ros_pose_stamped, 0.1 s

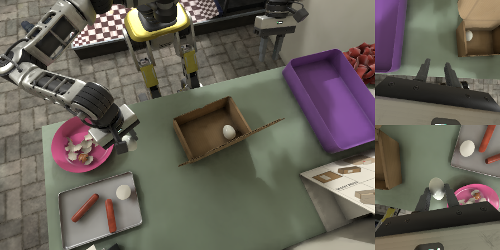R 467 -293 928, 16 5 -99, 33 -94 0, 34. L 391 227 980, 51 -13 -85, -25 -97 0, 36. Base. Camera 674 -220 1498, -30 18 -94, 41 91 4
right_pose: {position: {x: 0.4675, y: -0.2928, z: 0.9278}, orientation: {x: -0.982, y: -0.168, z: -0.085, w: 0.013}}
right_gripper: {position: 0.0343}
left_pose: {position: {x: 0.3913, y: 0.2272, z: 0.9804}, orientation: {x: 0.954, y: -0.120, z: 0.273, w: 0.033}}
left_gripper: {position: 0.0360}
base: {forward: 0.0000, left: 0.0000, turn_left: 0.000}

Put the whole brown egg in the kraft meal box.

right_pose: {position: {x: 0.4820, y: -0.2435, z: 0.9352}, orientation: {x: -0.988, y: -0.130, z: -0.084, w: 0.012}}
right_gripper: {position: 0.0331}
left_pose: {position: {x: 0.3912, y: 0.2271, z: 0.9806}, orientation: {x: 0.954, y: -0.121, z: 0.273, w: 0.033}}
base: {forward: -0.0001, left: 0.0000, turn_left: 0.000}
